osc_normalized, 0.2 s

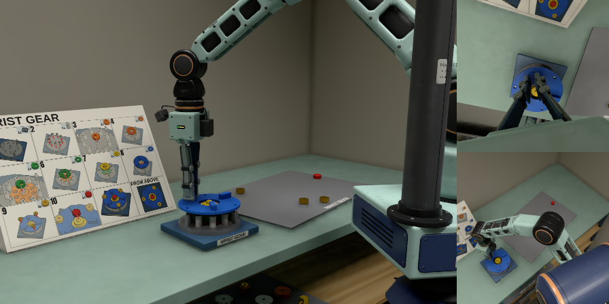R 328 451 95, 0 0 -100, 90 -43 0, 11. Base. Camera -691 492 386, 97 -12 -19, -12 -99 0

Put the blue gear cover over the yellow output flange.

[0.000, 0.001, -0.015, 0.000, 0.000, 0.000, 1.00, 0.000, 0.000, 0.000]
